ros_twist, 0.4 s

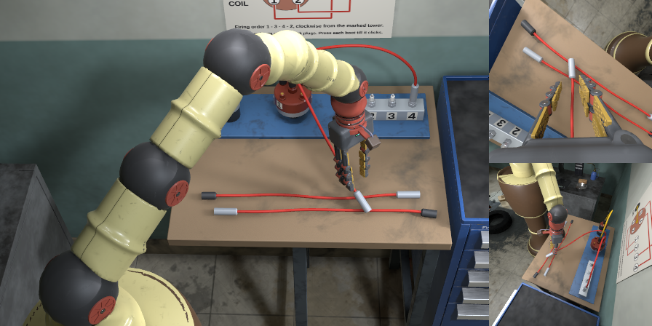R 441 -561 1021, -13 -7 -99, -46 89 0, 39. Camera -588 -288 2455, 61 -1 -79, -11 -99 -7

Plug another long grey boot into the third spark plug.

twist: {linear: {x: -0.067, y: -0.026, z: -0.042}, angular: {x: 0.17, y: -0.35, z: 0.04}}
gripper: {position: 0.034}
